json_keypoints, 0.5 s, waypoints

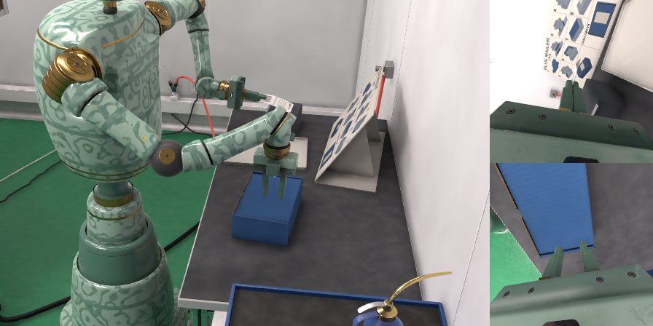R 549 -115 993, -1 0 -100, 100 7 -1, 32. L 359 456 993, 99 6 -8, -8 -1 -100, 0. Base. Camera 864 -1486 1912, -24 83 -51, 96 29 3
{"right": {"points": [550.7, -115.2, 1113.3, 522.9, -116.8, 993.7, 574.9, -113.3, 992.9]}, "left": {"points": [239.9, 448.7, 1002.6, 358.4, 455.6, 982.6, 360.1, 455.9, 1002.5]}, "base": [0.0, 0.0, 0.000]}

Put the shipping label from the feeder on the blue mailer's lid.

{"right": {"points": [550.2, -115.2, 1113.5, 522.7, -116.7, 993.9, 574.6, -113.3, 993.2]}, "left": {"points": [282.7, 252.9, 1007.6, 400.7, 259.7, 984.8, 402.9, 260.2, 1004.7]}, "base": [0.1, 0.1, 0.000]}
